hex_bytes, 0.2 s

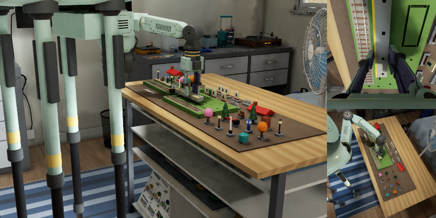R 119 408 1615, -1 100 0, 88 1 47, 31. Base. Camera 478, 0 29 96, 100 0 0

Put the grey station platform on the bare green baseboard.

8097FA860800800800D0B800800800
